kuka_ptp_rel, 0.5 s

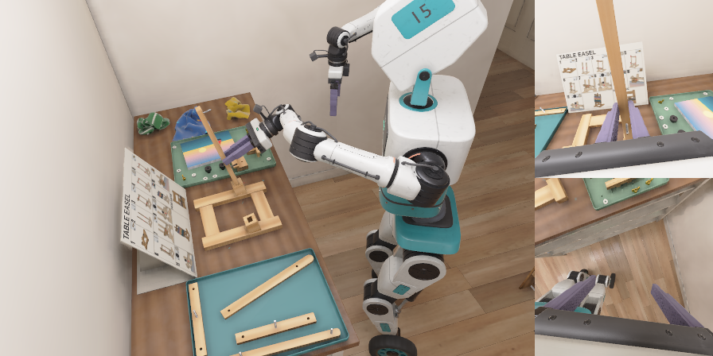R joints -14 118 32 127 -59 86 -133, 322 -302 230, 0 0 -100, 0 -100 0, 128. L joints 103 -6 -116 71 50 -89 113, 664 43 202, 78 44 -45, 50 -87 0, 21. Torso joints 381. Base. Camera 225 964 1042, 22 -69 -69, -97 -23 -9

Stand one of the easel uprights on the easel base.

L: PTP_REL {A1 -0.46, A2 -0.29, A3 -0.12, A4 -0.34, A5 -0.25, A6 0.05, A7 0.19}
L: GRIP(0.0)
